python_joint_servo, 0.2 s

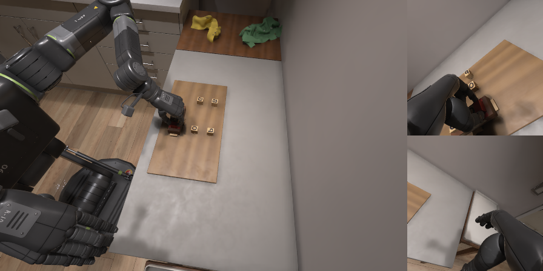R joints 132 32 -84 119 -92 95 -93, 421 -62 251, 0 0 -100, 100 0 0, 96, tips 15 -12 123, 21 106 124, 4 106 125, -13 107 122, -28 104 102. L joints 128 77 -121 137 -124 71 -105, 425 300 57, 0 1 -100, -99 -16 0, 9, tips 15 -30 124, 15 -62 125, 6 -45 63, -10 -42 56, -22 -42 51. Torso joints 181. Camera 636 -21 638, -14 46 -87, 95 32 2
right.servo_j([2.298, 0.552, -1.474, 2.077, -1.608, 1.651, -1.623])
right.gripper.move(0.096)
right.move_thumb(0.015, -0.012, 0.123)
right.move_index(0.021, 0.106, 0.124)
right.move_middle(0.004, 0.106, 0.125)
right.move_ring(-0.013, 0.107, 0.122)
right.move_little(-0.028, 0.104, 0.102)
left.servo_j([2.241, 1.349, -2.112, 2.386, -2.160, 1.247, -1.836])
left.gripper.move(0.009)
left.move_thumb(0.015, -0.030, 0.124)
left.move_index(0.015, -0.062, 0.125)
left.move_middle(0.006, -0.045, 0.063)
left.move_ring(-0.010, -0.042, 0.056)
left.move_little(-0.022, -0.042, 0.051)
torso.move(0.181)

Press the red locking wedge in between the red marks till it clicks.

left.servo_j([2.238, 1.347, -2.113, 2.384, -2.162, 1.245, -1.834])
left.gripper.move(0.000)
left.move_thumb(0.018, -0.057, 0.114)
left.move_index(0.020, -0.037, 0.114)
left.move_little(-0.021, -0.041, 0.051)
